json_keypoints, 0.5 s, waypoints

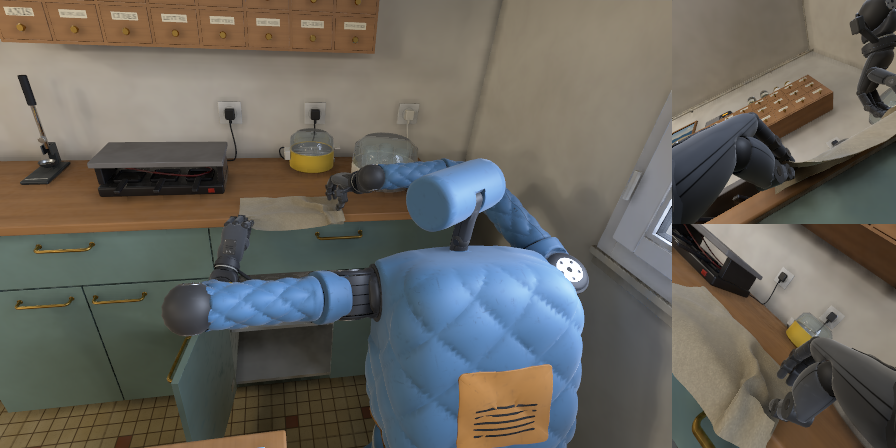R 602 213 905, 32 11 -94, 89 29 34, 30, tips 17 24 123, 26 70 125, 6 70 124, -15 70 121. L 521 478 881, 96 -26 -13, -12 4 -99, 0, tips 16 -37 124, 24 -50 125, 6 -47 125, -13 -48 121. Camera -451 408 1462, 84 -16 -51, -16 -99 5
{"right": {"points": [562.9, 200.3, 1017.6, 579.6, 206.0, 896.3, 624.1, 220.3, 913.3], "thumb": [16.7, 23.7, 123.4], "index": [25.6, 70.1, 124.6], "middle": [5.6, 69.7, 124.5], "ring": [-14.6, 69.8, 121.5]}, "left": {"points": [405.6, 508.3, 896.2, 519.4, 477.9, 871.3, 521.8, 477.2, 891.1], "thumb": [15.7, -36.8, 124.2], "index": [23.7, -50.0, 124.8], "middle": [5.6, -47.3, 124.6], "ring": [-12.6, -47.8, 121.3]}}

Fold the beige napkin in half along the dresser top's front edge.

{"right": {"points": [563.3, 200.6, 1014.7, 578.4, 205.6, 892.8, 626.4, 221.1, 911.2], "thumb": [17.1, 19.4, 124.1], "index": [25.6, 70.2, 124.6], "middle": [5.6, 69.8, 124.5], "ring": [-14.8, 69.8, 121.4]}, "left": {"points": [429.7, 509.1, 962.6, 537.7, 475.4, 921.4, 542.7, 473.7, 941.0], "thumb": [18.3, -53.2, 118.7], "index": [22.7, -40.7, 121.3], "middle": [5.6, -43.6, 122.8], "ring": [-12.2, -48.5, 121.3]}}
